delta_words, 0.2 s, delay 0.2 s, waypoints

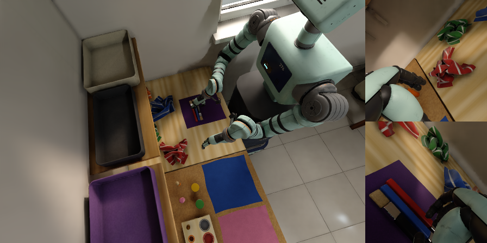R 37 927 497, 0 100 0, -97 0 -24, 16, tips 14 19 91, 14 59 92, 5 36 62. L 95 772 216, 0 100 0, 97 0 26, 81, tips 13 10 103, 18 -89 104, 3 -90 105. Base. Camera 955, -6 92 40, 100 7 0

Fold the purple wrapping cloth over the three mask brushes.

R left 16 up 26 away 14 ccw 4 open 1t501500501i500500500m500500500 L near 2 B500500500
